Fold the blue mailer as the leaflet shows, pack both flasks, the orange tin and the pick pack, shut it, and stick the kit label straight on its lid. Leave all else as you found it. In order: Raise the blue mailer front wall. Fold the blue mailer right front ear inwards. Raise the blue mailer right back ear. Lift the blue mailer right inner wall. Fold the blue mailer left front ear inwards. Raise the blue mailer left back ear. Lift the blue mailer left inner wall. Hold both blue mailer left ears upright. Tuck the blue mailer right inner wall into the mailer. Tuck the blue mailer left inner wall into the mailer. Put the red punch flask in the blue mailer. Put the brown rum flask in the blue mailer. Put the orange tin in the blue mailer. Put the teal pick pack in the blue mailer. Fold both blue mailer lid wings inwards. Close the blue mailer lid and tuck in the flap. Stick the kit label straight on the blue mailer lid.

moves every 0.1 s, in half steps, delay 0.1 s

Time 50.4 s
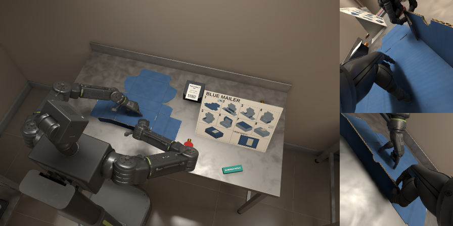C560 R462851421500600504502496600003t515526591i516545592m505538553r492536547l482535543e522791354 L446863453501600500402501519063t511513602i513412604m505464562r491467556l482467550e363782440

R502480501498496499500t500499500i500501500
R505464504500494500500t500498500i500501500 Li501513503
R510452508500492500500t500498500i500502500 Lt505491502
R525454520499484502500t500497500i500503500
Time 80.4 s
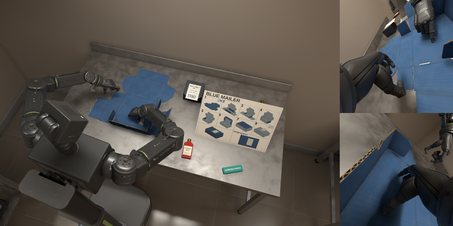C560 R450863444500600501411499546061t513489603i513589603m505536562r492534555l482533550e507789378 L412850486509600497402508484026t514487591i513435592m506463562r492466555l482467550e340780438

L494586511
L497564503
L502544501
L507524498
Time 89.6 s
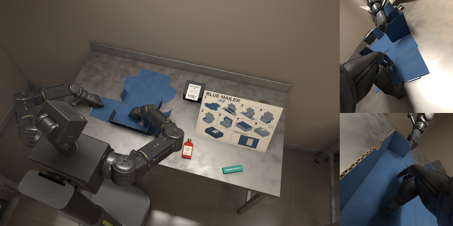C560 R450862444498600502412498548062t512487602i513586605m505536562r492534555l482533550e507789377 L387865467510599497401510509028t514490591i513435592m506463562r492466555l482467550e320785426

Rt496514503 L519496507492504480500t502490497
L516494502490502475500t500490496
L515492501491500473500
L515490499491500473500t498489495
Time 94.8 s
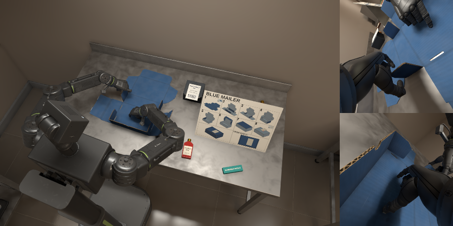C560 R450862444499600502411498546058t512489602i513584605m505536562r492534555l482533550e507789377 L430851489504597526401500516025t513486591i513435592m505464558r492466555l482467550e353787437

Rt505504501 Lt500499500i500502500m501499508
Rt504504501 Lt500496500i500505500m500499505
Lm500499504
Rt506504500i504492502 Li501505500
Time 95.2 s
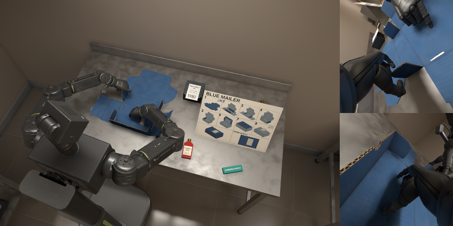C560 R450862444499600502412498547058t511489602i513584605m505536562r492534555l482533550e507789377 L430851489504597526401500516021t514484591i514438592m505464558r492466555l482467550e353787437

Lt501498500i501505500
Rt505505501 Li501505500
Lt500497500i500505500
Rt504505502 Lt500496500i500505500
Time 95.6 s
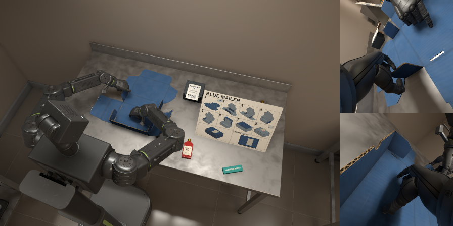C560 R450862444499600502412498547058t512489602i513584605m505536562r492534555l482533550e507789377 L430851489504597526401500516015t514482591i515444592m506464557r492466555l482467550e353787437

Lt500496500i500505500
Ri504492502 Lt501496500i501505500
Lt501496500i501505500
Rt504505501 Lt500496500i501505500
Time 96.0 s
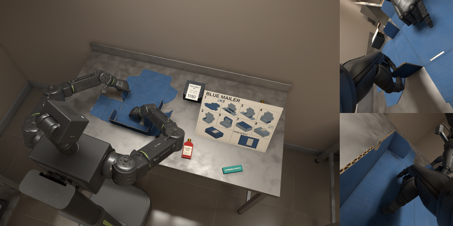C560 R450862444499600502412498547058t512489602i513583605m505536562r492534555l482533550e507789377 L430851489504597526401500516007t515477591i515450592m506464557r492466555l482467550e353787437

Rt504504500 Lt500496500i501505500
Lt499496499i500505499
Lt500497499
Lt500496500i500501500
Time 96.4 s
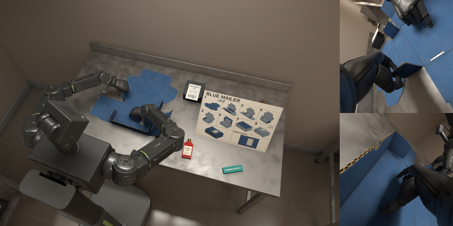C560 R450862444499600502412498547058t512489602i513584605m505536562r492534555l482533550e507789377 L430851489504597526401500516000t514472591i516455592m506464557r492466555l482467550e353787437

Lt500496500
Rt504505501 L500514494499502502500t500495500
L505512491t501494496i501507495m499499504
Rt504505502 L505510485t502486491i503514490m500499502r500500498l501500498e500500500
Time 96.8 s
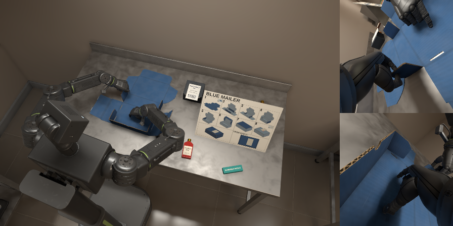C560 R450862444499600502412498547058t512489601i513584605m505536562r492534555l482533550e507789377 L430851489504597526401500517000t514469591i516455592m506464557r492466555l482467550e353787437

Rt504506502 L501508481500502500500t504480485i505520483m500499499e491496501
Rt504506502 L492504476i505519484m500500498r500500498
L486500467t505479485i505519484m500500498r500500498l500500498
L483502460m500500498r500500498
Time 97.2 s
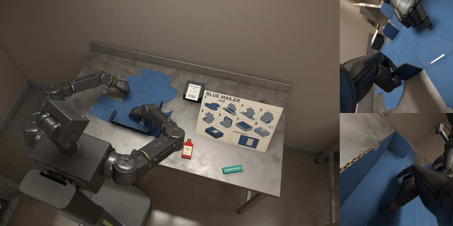C560 R450862445498600502412498547058t513489602i514584605m505536562r492534555l482533550e507789377 L431851486504596526402500518000t512468590i516457591m505462555r492466553l482467548e351786438

L482504455m500500498r500500498l500500498
L479508452r500500498l500499498
L479514448
Rt503504501 L478522443i505519483r500500498l500499498
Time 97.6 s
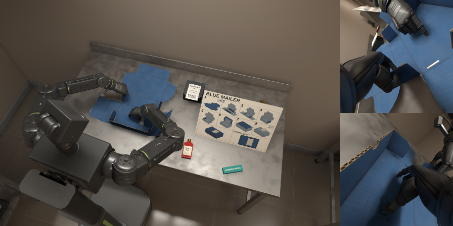C560 R450862444499600501411498546058t513489602i516584605m505536562r492534555l482533550e507789377 L429849480505596527401500517000t510468590i516457592m505461552r492466550l482466545e344784437

Rt503504500i500491502 L476532442
L478540445495502502500r500499498
Ri500491502 L479548448
Ri500491501 L480552455
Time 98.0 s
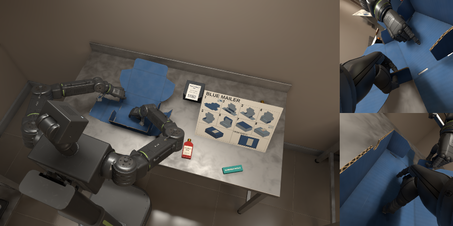C560 R450862444499600502411498546058t512489602i514584605m505536562r492534555l482533550e507789378 L426849472505596528401500517000t507470590i516460591m506462549r492465548l482465543e338784435

Rt505504501 L483556460e486514491
Ri500491502 L484558467t512476484i504515486r499499499l500499499
R501530498t506505502 L487558472
Ri501491502 L489556479
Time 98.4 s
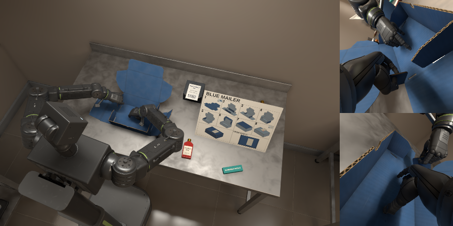C560 R450862443499600502411498546058t510490602i512584605m505536562r492534555l482533550e507789378 L424852465505596529402500517000t503472590i517462589m507463547r492464545l482465543e335785434

R502530501 L491554484
R502532501 L493550491
Rt507504501 L495546496
Ri503491502 L496542501500500500500t515474483i503512488
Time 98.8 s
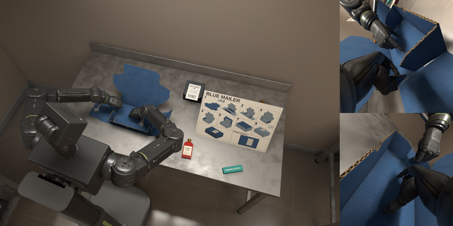C560 R449862443499600502411498546058t510490602i512584605m505536562r492534555l482533550e507789378 L423855461505595531402499518000t502473591i517464589m507462548r492464544l481464542e334786433

L497540501511500498500
L499536502525500494500
L501532503531502492500
Rt506503500 L503526503535502492500
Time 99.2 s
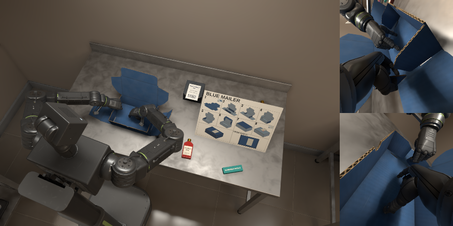C560 R450862443499600502411498546058t511490602i513584605m505536562r492534555l482533550e507789378 L422857461506590543401499517000t503473591i517464588m506462552r492464544l481464542e331791429

L503520503535502492500
L504512506537502492500
Rt505504501 L504504508537502492500
L504500508537502492500
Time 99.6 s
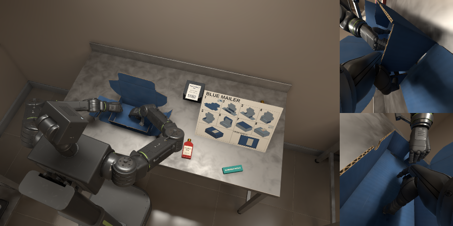C560 R450862444499600502411498546058t512489602i514584605m505536562r492534555l482533550e507789377 L423858461511578561402500517000t506473591i517463587m505462553r491464546l481464542e328799421

L502498507536500494500i503512491
L502500505536500494500
R501530496t504505501 L501502504536500494500
L501506504532500495500
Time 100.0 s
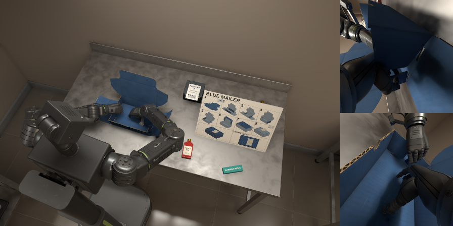C560 R450862444498600502411498546058t512489602i514584605m505536562r492534555l482533550e507789377 L423856462514563576402500518000t507473592i517463587m505462553r491464547l481464542e326807414

Ri500491502 L499508504529500496500
hold
L497512501
Ri499491501
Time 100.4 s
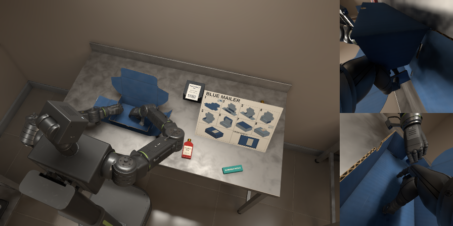C560 R450862444499600502411498546058t512489602i514584605m505536562r492534555l482533550e507789378 L424855463515553583402500517000t508474592i517463587m505462553r491464547l481464542e327810410

Rt504505501
hold
hold
hold
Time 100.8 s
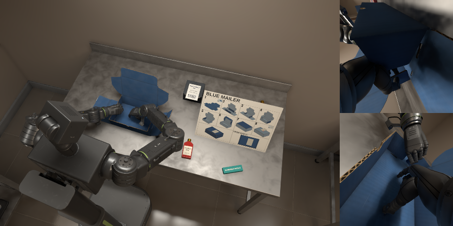C560 R450862444499600502411498546058t512489602i513584605m505536562r492534555l482533550e507789378 L424855463514554583401499517000t508474592i517463587m505462553r491464547l481464542e327810410

hold
hold
Rt504506502i499491502
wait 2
L490520492500500500500
L482526485491498501500
L482526485491498501500
Rt504505501
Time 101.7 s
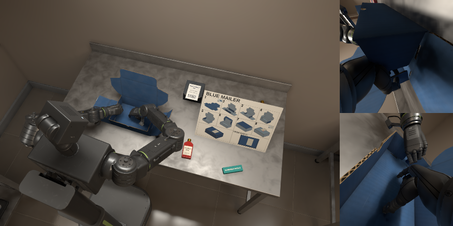C560 R450862444499600501411498546058t512490602i513584605m505536562r492534555l482533550e507789378 L422856462513559580401499516000t508473592i517462588m505462553r491464547l481464542e326808412

R501528496t504504500
hold
Lt510474481i503514488
Rt504504501i498491501
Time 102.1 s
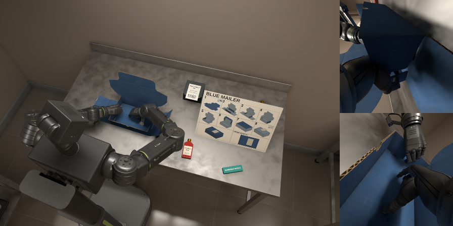C560 R450862444499600501411498546058t512489602i514584605m505536562r492534555l482533550e507789378 L422857461512562577401499516000t508472593i517462589m505462553r491464547l481464542e325807413

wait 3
Rt504505501
Ri498491502
hold
hold
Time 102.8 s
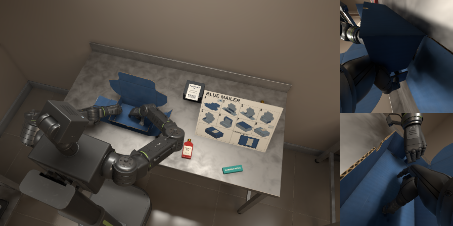C560 R450862444499600501411498545058t512489602i513584605m505536562r492534555l482533550e507789378 L422857461511562577401499516000t508472593i517462589m505462553r491464547l481464542e325807413

L497518490
L496518488510502495500
Ri498491501 L496520488
hold
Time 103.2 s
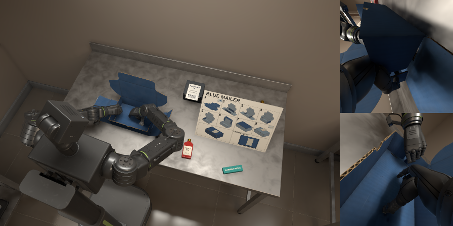C560 R450862444499600501411498545058t512489602i513584605m505536562r492534555l482533550e507789378 L422857461512563577401498516000t508472593i517462589m505462553r491464547l481464542e325806413

hold
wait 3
Ri497491502
hold
hold
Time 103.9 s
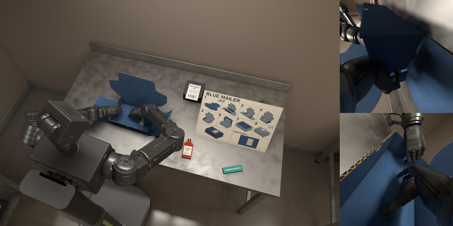C560 R450862444499600501411498545058t512489602i513584605m505536562r492534555l482533550e507789378 L422857461512563577401498516000t508472593i517462589m505462553r491464547l481464542e325806414

hold
hold
Ri498492501 L496520488
hold
Ri498493501
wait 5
Ri498492501
hold
hold
L497522486
Ri498491502 L497524484509500493500
hold
